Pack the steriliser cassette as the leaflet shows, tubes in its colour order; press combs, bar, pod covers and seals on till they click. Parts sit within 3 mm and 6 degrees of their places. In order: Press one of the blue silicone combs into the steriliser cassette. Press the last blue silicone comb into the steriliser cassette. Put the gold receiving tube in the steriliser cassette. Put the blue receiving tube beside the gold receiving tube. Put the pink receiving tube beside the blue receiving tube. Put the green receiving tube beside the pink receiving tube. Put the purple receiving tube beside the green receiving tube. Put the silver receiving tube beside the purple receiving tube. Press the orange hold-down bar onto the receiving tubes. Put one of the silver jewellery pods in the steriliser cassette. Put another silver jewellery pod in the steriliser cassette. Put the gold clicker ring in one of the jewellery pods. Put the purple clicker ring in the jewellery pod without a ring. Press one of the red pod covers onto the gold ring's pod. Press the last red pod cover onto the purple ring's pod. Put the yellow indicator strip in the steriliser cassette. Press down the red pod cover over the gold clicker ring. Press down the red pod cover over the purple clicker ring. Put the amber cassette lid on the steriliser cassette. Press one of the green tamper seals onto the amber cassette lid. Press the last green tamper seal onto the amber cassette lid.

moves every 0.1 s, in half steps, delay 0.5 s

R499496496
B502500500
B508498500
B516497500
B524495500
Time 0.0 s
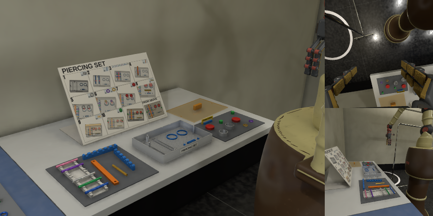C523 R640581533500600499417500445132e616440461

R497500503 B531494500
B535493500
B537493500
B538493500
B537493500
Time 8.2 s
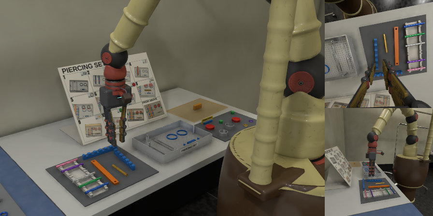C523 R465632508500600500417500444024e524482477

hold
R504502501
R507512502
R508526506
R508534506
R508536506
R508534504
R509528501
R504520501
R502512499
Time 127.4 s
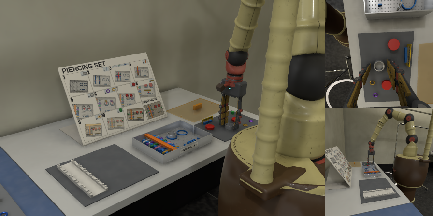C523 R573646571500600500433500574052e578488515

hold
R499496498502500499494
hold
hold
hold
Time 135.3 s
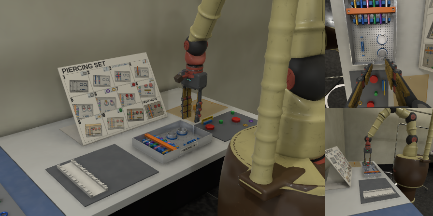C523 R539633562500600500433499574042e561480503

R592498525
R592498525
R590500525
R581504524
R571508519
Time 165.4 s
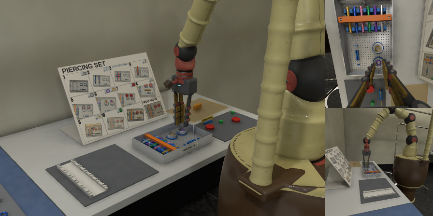C523 R523639558501600500433500574023e553484504

R504490499
R506484500500498500500
R516478505500490500500
R528476510500480500528
R550478517500466500500
R566486523500456500500
R569492524500454500500
R562496524500456500500
R556500522500460500500
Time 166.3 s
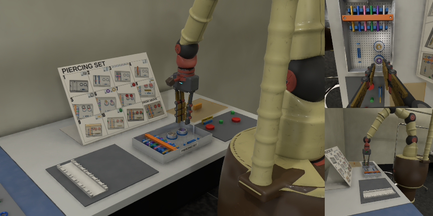C523 R528634560501600501425500567023e555482503

R552504519499464498500
R547506516501466497500
R542510514502470499500
R532512508502478499500
R523512505499484498500
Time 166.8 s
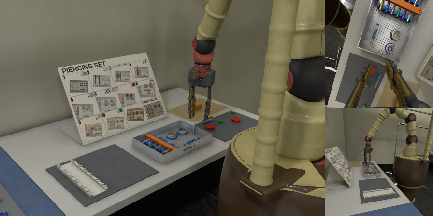C523 R543634566499600500406499535051e564481505

R511508503
R504506499
R499502496502500499500
R499498496
hold
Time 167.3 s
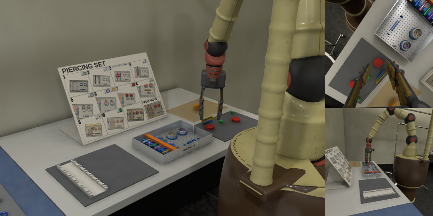C523 R553637569500600500401500511051e568483509

hold
hold
hold
hold
hold
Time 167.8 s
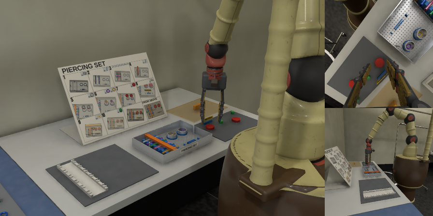C523 R553638569500600500401500510051e568484510

hold
R499498498
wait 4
R499502498
R499510498
R499520498
R499524498
R499524498
R500518500
R501512497
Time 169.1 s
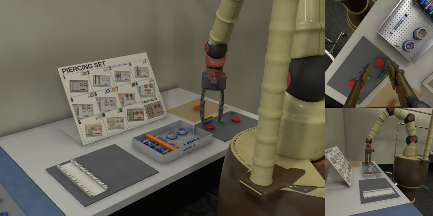C523 R553639569500600500401500510051e568485511

R501506497
hold
hold
R499496498501500502475
hold
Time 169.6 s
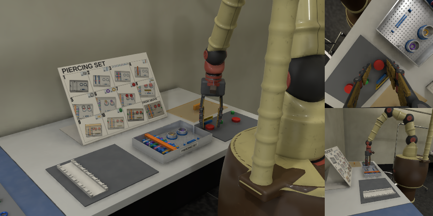C523 R552646570500600500401500510051e567489514

R501496497500500500500
hold
hold
hold
hold
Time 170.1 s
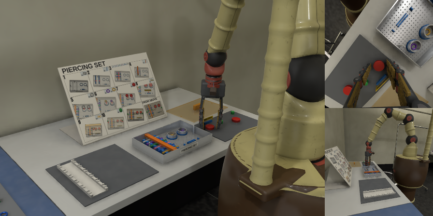C523 R552646570500600500401500510051e567489514

hold
hold
hold
R499492498
R499484498
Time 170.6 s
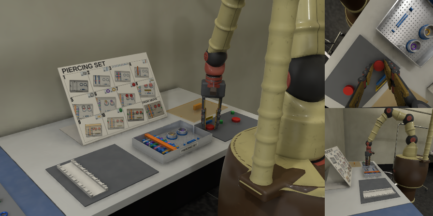C523 R552646570500600500401500510035e567489514

R501466497
R499452496500502500500
R487444492500508500500
R474446485500514500500
R458462476498522501500
R443478468498530501500
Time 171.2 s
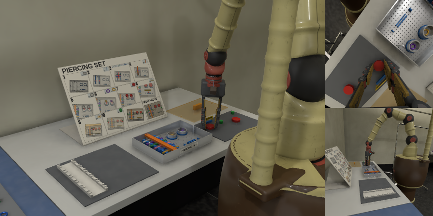C523 R552643569500600500401500510035e567487512

R433490463500536500500
R428494458500538500500
R424496455498540501500
R425496457499540503500
R433500463499538503500
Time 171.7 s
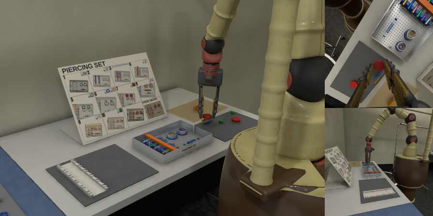C523 R546633566500600500403500523035e565480504

R441504467499534503500
R448508471501528502500
R456512474501524502500
R471514482499518503500
R484512489499510503500
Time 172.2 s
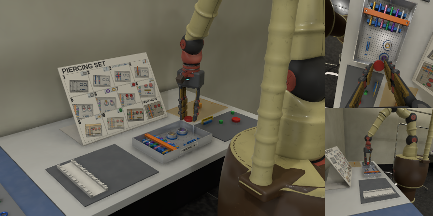C523 R525632555501600500417501556035e555480499

R494508496501504502500
R501504497
R504502499
hold
hold
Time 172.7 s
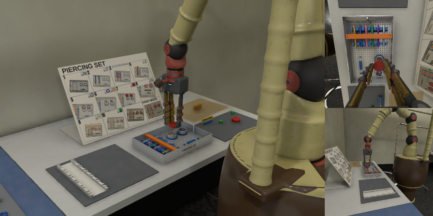C523 R513636549500600500432500574035e548482498

hold
hold
hold
R504496501
hold
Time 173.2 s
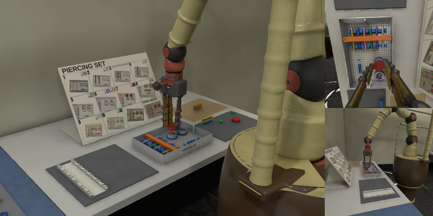C523 R513637548500600501433500574035e548483498

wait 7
R502508499
R502518499
R502520499
R502512499
R504506499500502500500
R504502501
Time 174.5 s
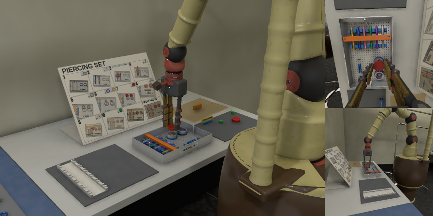C523 R513637549500600501433500574035e548483499

R503498501500500500500
R500498500
R501498497
R503500497
R504504499
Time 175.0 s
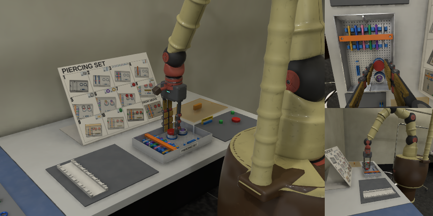C523 R513642549500600500433500575035e546486501

R504508499
R502506499
hold
R504502499
R504498499
